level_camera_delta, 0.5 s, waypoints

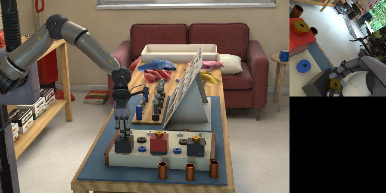R -83 606 1433, -1 100 -2, -1 -2 -100, 17, tips 7 25 104, 21 51 105, 5 58 106, -9 35 49. Base. Camera 718, -1 31 95, 100 3 0

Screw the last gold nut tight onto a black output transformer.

R497500497500565501483t509517495i498493498m499485494r500501498 B500500500
